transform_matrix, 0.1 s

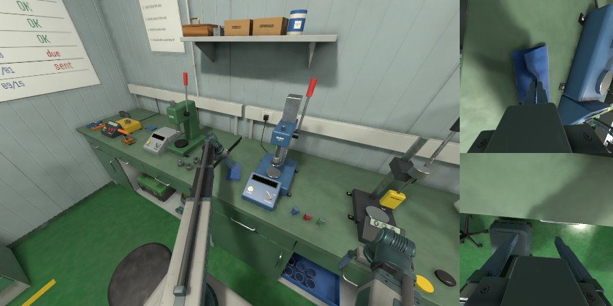R 451 -272 14, 0 0 -100, 0 -100 0, 80. L 716 415 49, 20 -49 -85, 32 -79 53, 2. Camera 38 44 729, 70 40 -59, 49 -87 0
right matrix: 1.000 0.000 -0.002 0.451 0.000 -1.000 -0.001 -0.272 -0.002 0.001 -1.000 0.014; gripper: 0.080
left matrix: 0.924 0.324 0.201 0.716 0.381 -0.787 -0.485 0.415 0.001 0.525 -0.851 0.049; gripper: 0.002

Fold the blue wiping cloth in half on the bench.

right matrix: 1.000 0.000 -0.001 0.451 0.000 -1.000 -0.001 -0.272 -0.001 0.001 -1.000 0.014
left matrix: 0.925 0.327 0.194 0.715 0.381 -0.798 -0.467 0.421 0.002 0.506 -0.863 0.046; gripper: 0.000
